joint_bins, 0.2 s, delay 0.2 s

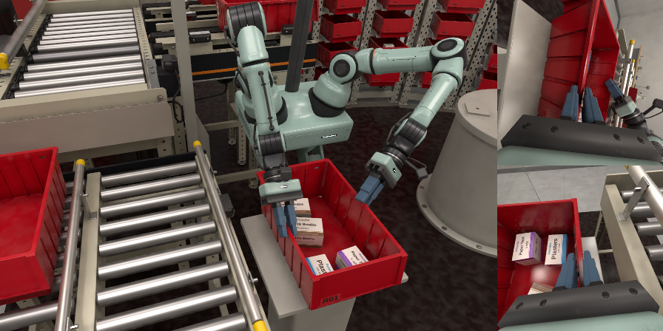R joints -6 25 -17 120 4 -23 154, 470 -254 130, 74 -4 -67, 4 -99 11, 16. L joints 34 50 55 110 126 -8 50, 432 -24 142, 36 -73 -57, 1 -61 79, 13. Torso joints 280. Camera 1016 -524 787, -76 23 -60, 29 96 0

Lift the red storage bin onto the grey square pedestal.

128 128 128 128 128 128 128 112 128 129 128 127 128 128 128 97 128
